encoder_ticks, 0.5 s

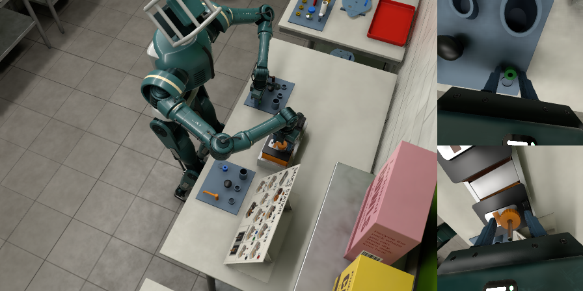R joints 80 21 -87 78 -99 87 -23, 524 -81 159, 0 0 -100, 98 -19 0, 60. L joints 56 53 -95 121 -125 74 73, 314 195 22, 0 -1 -100, 0 -100 1, 38. Torso joints 461. Base. Camera 664 -1018 1679, -22 46 -86, 91 41 -2
2953,2287,1061,2931,916,3039,1791,60,2685,2653,972,3420,631,2890,2878,38,461,0,0,2048

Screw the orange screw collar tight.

2954,2287,1060,2933,915,3039,1790,56,2685,2653,972,3420,631,2890,2878,38,461,0,0,2048
